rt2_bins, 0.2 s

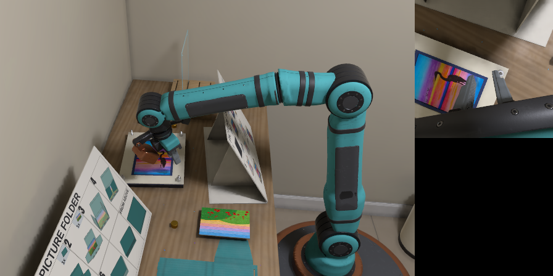R 507 391 99, -5 -32 -95, -99 10 1, 31. Base. Camera -342 1015 1001, 59 -53 -61, -65 -76 4

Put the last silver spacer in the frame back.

0 166 119 133 138 128 141 184 128 128 128
